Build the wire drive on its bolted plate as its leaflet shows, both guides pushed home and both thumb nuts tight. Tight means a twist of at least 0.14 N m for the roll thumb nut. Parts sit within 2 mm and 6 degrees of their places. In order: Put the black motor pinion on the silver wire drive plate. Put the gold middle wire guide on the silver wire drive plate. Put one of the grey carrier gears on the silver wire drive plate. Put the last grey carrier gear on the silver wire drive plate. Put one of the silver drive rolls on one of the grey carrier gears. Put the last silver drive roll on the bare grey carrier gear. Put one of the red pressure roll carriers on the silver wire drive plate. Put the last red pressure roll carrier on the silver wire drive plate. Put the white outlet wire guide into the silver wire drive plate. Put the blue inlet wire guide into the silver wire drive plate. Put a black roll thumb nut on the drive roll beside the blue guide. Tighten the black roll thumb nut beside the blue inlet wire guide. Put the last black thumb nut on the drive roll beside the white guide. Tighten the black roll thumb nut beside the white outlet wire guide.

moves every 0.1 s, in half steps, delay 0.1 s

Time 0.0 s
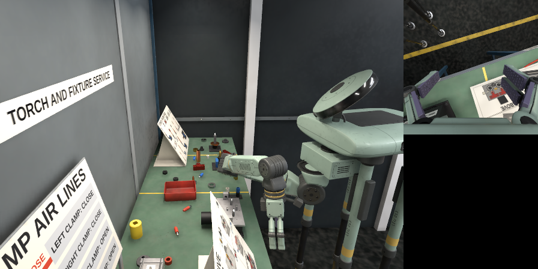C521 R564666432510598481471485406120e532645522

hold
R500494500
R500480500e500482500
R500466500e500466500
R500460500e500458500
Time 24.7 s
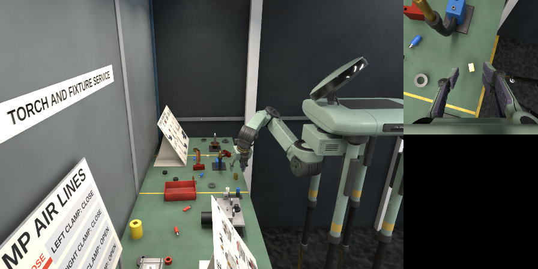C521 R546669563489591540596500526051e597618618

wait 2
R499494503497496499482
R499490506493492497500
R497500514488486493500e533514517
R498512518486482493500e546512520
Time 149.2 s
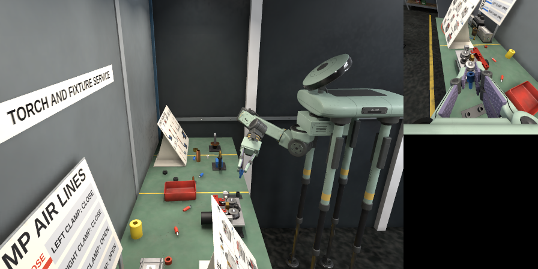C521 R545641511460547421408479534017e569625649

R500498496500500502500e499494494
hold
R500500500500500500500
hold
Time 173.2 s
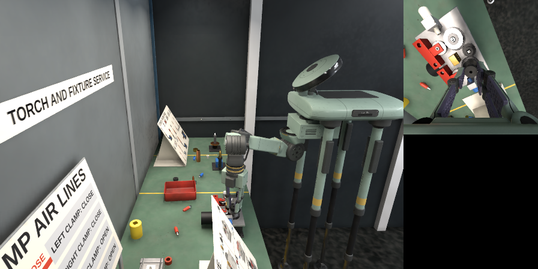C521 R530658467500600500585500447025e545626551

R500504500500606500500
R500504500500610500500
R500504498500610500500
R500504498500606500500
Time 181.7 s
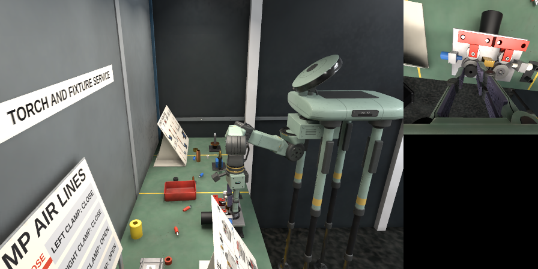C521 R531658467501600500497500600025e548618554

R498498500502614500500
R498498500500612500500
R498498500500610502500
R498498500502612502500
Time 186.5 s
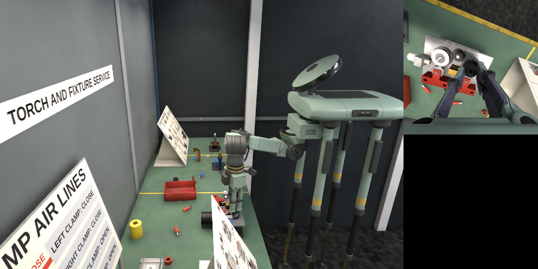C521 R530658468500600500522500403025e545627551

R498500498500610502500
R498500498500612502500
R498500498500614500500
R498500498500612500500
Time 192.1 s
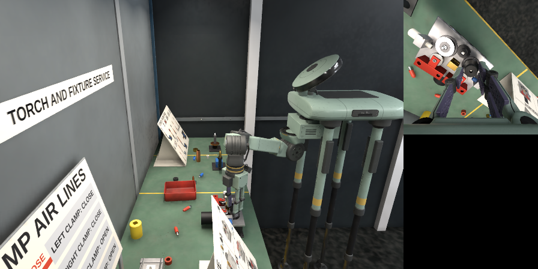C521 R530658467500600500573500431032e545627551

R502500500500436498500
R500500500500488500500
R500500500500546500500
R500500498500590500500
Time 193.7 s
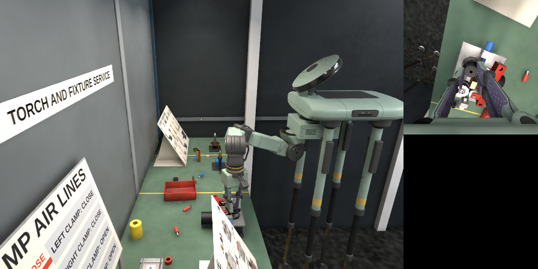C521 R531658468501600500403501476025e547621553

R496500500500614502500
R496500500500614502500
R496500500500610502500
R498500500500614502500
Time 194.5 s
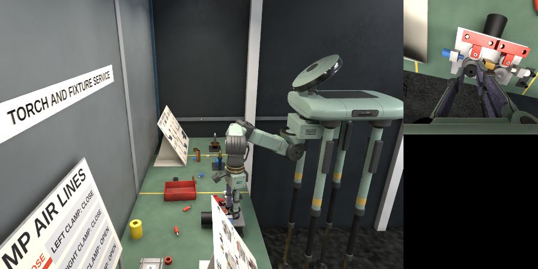C521 R531658467501600500486500599025e549616554

R498498502502612500500
R498498502502610500500e498506498
R500498500502610502500
R500498500502612502500
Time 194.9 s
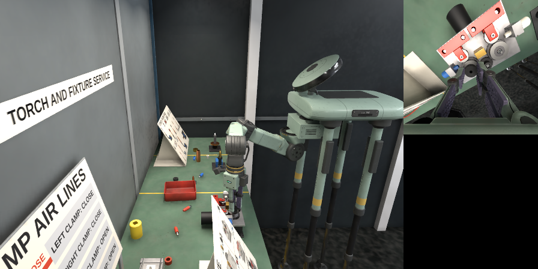C521 R531658467501600500564500577025e549615554

R500498500500612500500
R500498500500602500500
R500498500500564500500
R500498500500524500500
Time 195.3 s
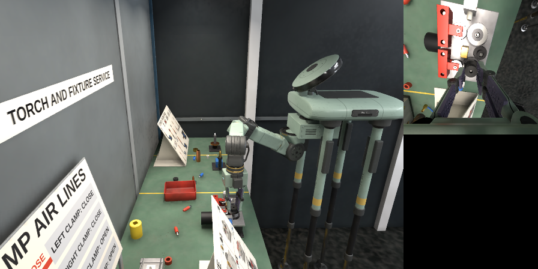C521 R530658467500600500599500510025e551612554

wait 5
R500496500
hold
hold
R500496500500498500514
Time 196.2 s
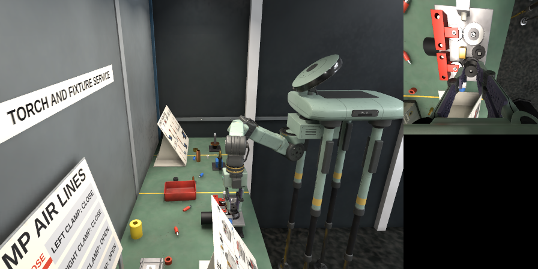C521 R530658467500600500600500506025e551612554

R500496500500488500507
R502500500500450500500
R500502500500412500500
R498502500500394500500
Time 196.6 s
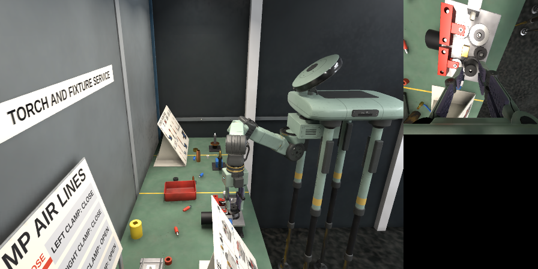C521 R531658467500600500595500531032e551612554

R500500500500388500500
R500500502500388500500
R500502502500390500500
R500502500500388500500
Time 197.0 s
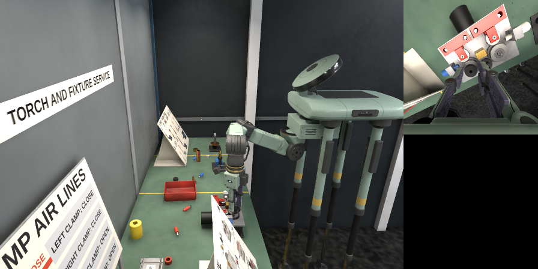C521 R530658468500600500542500591032e549615554

R500500500500388500500
R500500500500388498500
R500500500500388498500
R500500500500388500500
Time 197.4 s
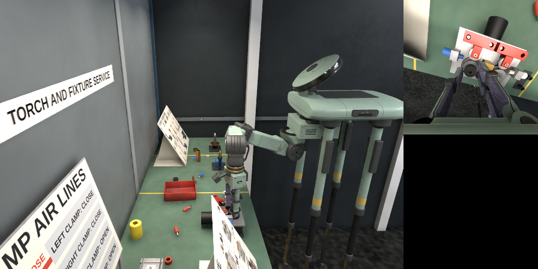C521 R530658468501600500460500592032e548619553

R500500500500388500500
R500500500500388500500
R500500498500388500500
R500500498500390500500
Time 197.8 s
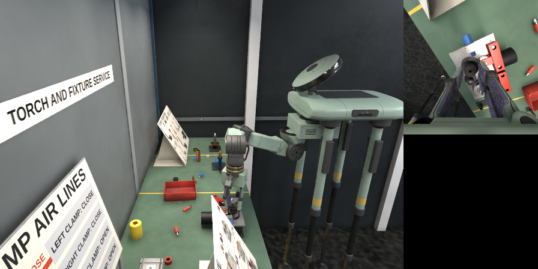C521 R530658468500600501405500531032e547621553

R500500500500392498500
R500500500500390498500
R498500500500388500500
R500500500498388500500
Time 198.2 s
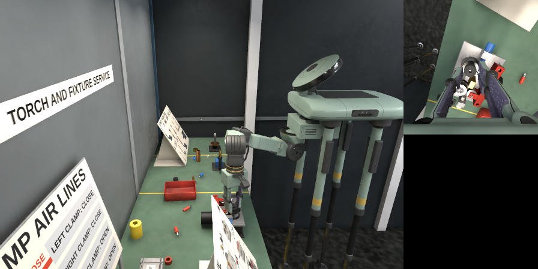C521 R530658467501600501413501451032e546623552

R500502500500390500500
R500500500500390500500
R502500498500390500500
R500500500500390500500
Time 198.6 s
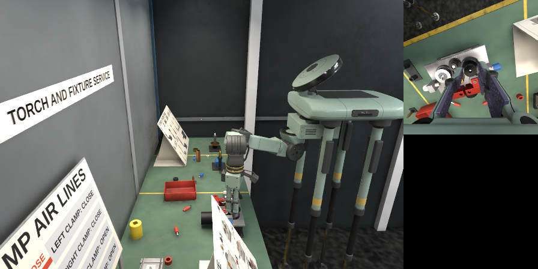C521 R530658467500600500478500402032e546625551

R500500500500390500500
R500500500500386500500
R500500500500388500500
R500500500500390500500
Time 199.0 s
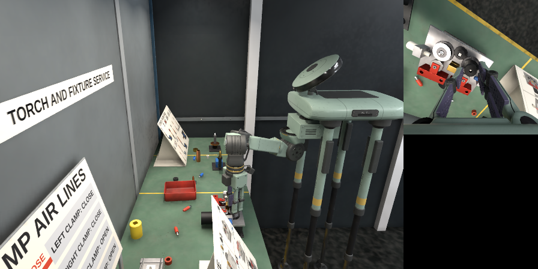C521 R530658467500600500558500418032e545627551

R502500500500396500482
R502500500500436500500
R500500500500488500500
R498500500500542500500
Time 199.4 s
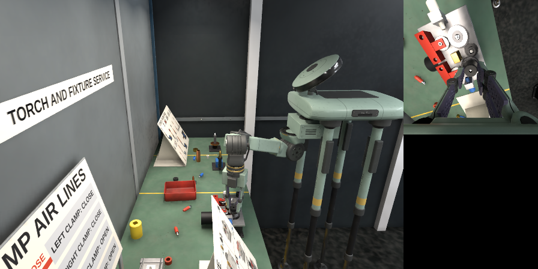C521 R530658467500600500593500464025e545628551

R500500500500584500500
R500500500500602500500e500502498
R500500500500606500500
R500500498500604500500
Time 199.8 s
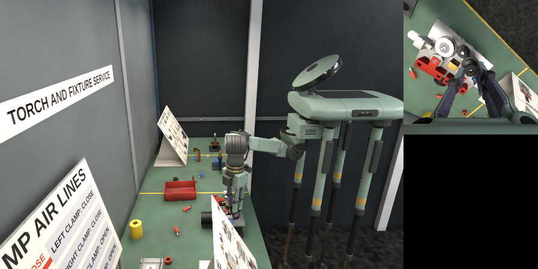C521 R530658467500600500555500417025e545627551

R500500498500604500500
R500500498500604500500
R498500498500604500500
R498500498500604500500
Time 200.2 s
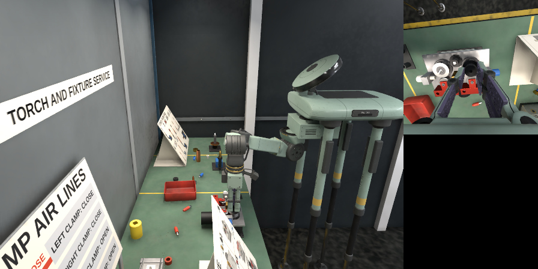C521 R530658468500600500481500402025e545626551

R498500498500604500500
R498500498500606500500
R498500498500606502500
R498500498500608502500
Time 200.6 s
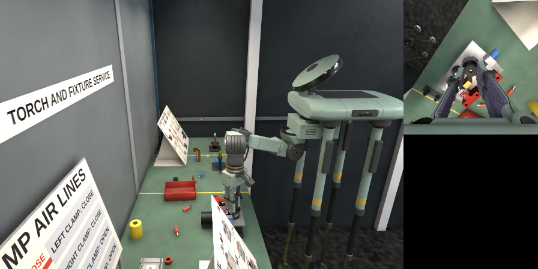C521 R531658468501600500418501443025e546625552

R496500498500606500500
R496500500500606500500
R498500500500608502500
R496500500500608502500
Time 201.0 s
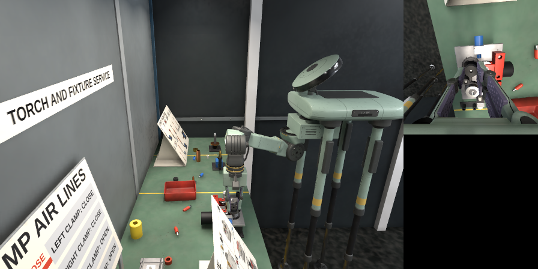C521 R531658467501600500402501518025e546623552

R498500500500606502500
R498500502500608502500
R498500502500608500500
R498500502502606500500
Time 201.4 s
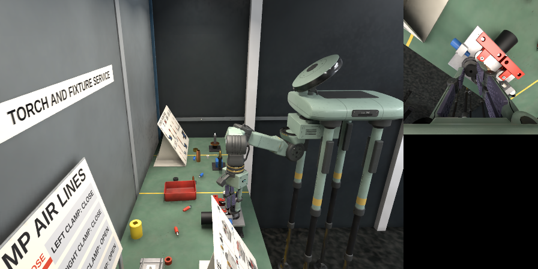C521 R531658467500600500443500582025e547620553

R500500500502606500500
R498500500502608502500
R500500502500606500500
R500500500500608500500
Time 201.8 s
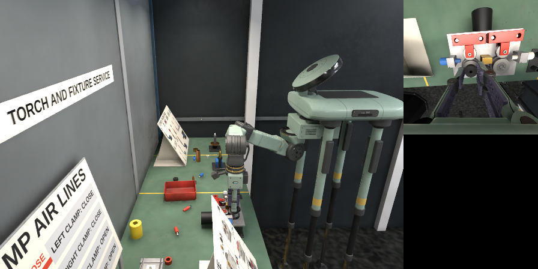C521 R531658467500600500517500598026e548618553

R500500500500602500500
R500500502500582500500
R500500500500558500500
R500498500502532500500
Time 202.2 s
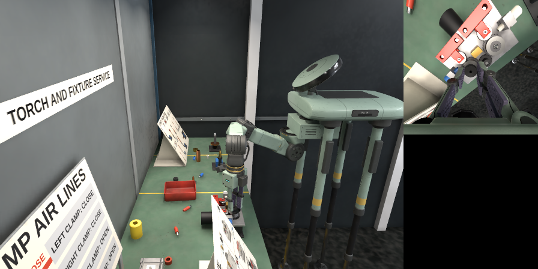C521 R531658467500600500574500567025e549615554

hold
R500498500500504500500
hold
R500498500500502500514
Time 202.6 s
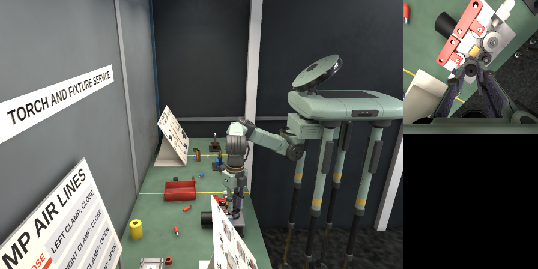C521 R531658467500600500580500561024e550614554

R500498502500502500509
R500500500500500500500
hold
hold
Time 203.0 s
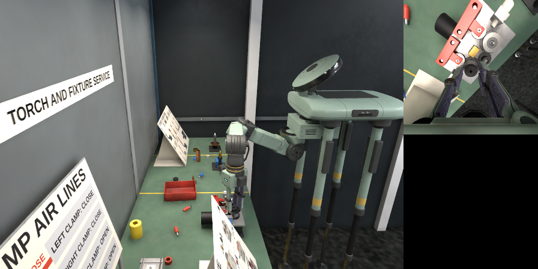C521 R530658467500600500580500560034e550614554

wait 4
R500502502
hold
hold
hold
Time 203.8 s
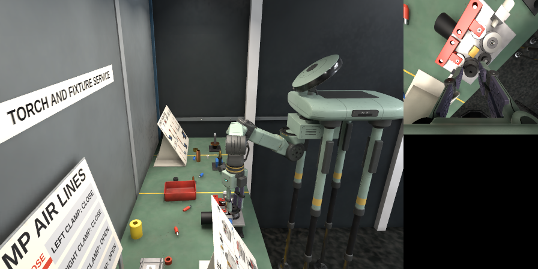C521 R531658468500600500580500560034e550614554

R498478502498500502520
R493458511495498505500e500486516
R480446533489482511500e482494550
R464446557484464520500e463506583
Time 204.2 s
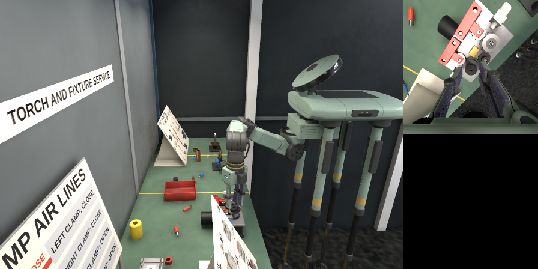C521 R530654468499600498579502561038e550613555

R454448574485448528500e466500605
R451454580490438531500e470506608
R451460582498434530500e475518600
R446468587502434532500e481516599
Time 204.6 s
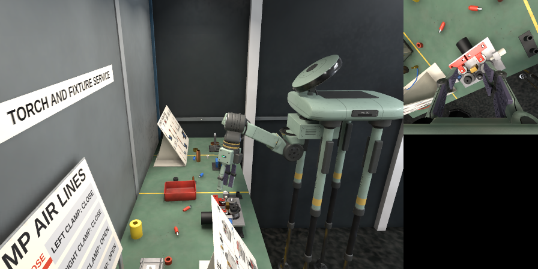C521 R521642483482597485550522584054e543614577

R446476589508436531500e493510595
R444482593516434530500e499510593
R446494593521436528500e502516582
R446504591525438525500
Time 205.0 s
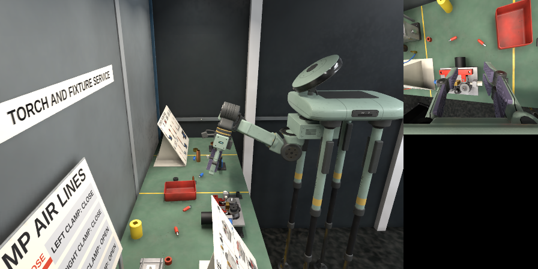C521 R510637503469592478498523597054e541617598

R446514591529438523500
R444520593533436520500
R446528589534440518500
R446534589534438518500
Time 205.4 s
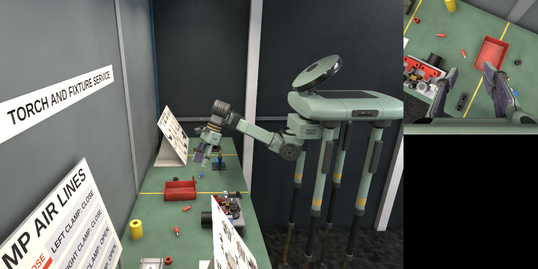C521 R498639523463591480452499587054e542621614

R446538587536438516500e517514558
R447540583536440512500e516514550
R449546582537438510500e511522543
R447552583539438507500
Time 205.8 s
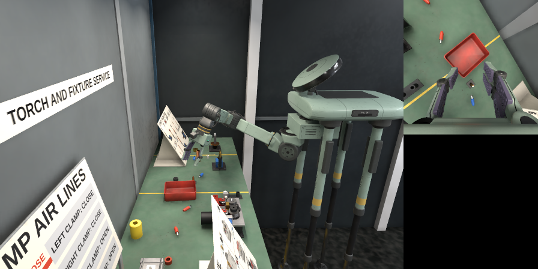C521 R487647542460591486420473553054e545625626

R449554579537438506500
R452556574535438504500
R459562563530442502500
R467564548525448503500
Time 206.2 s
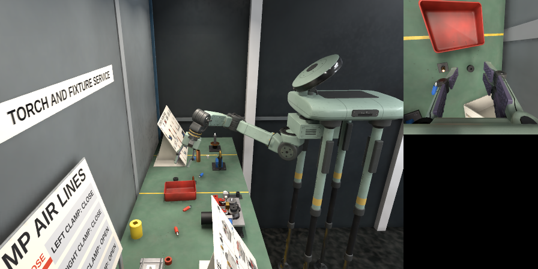C521 R476659559462592493408462503054e547631634

R483556526514470502500
R495542509504490502500
R500524500
R500508500
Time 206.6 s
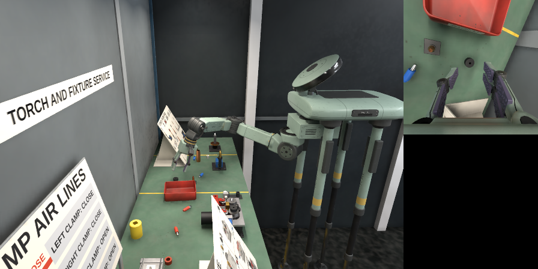C521 R471671566462592494411462476054e548637638

R500500500
hold
hold
R498492500501500494490
R494488499504500485500
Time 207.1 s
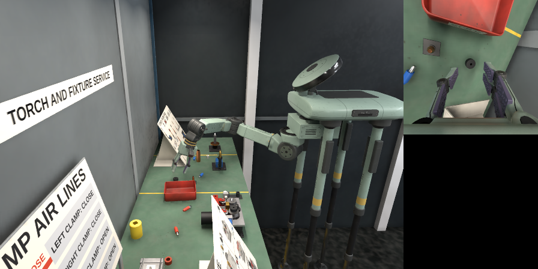C521 R471672566462592494411462476054e548638638

R483496496503500477500
R473510495505500473500
R475524495507500471500
R483532496506500469500
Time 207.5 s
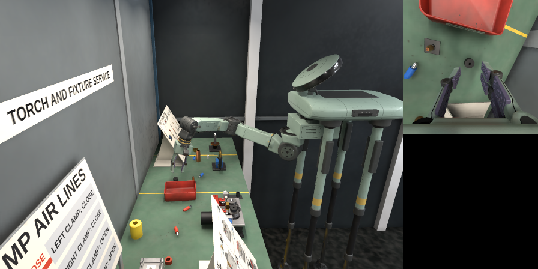C521 R468671565476597496406476475044e543636629

R494534499505500471500
R498532500503500477500
R500528500503500488500
R500524500502500496471
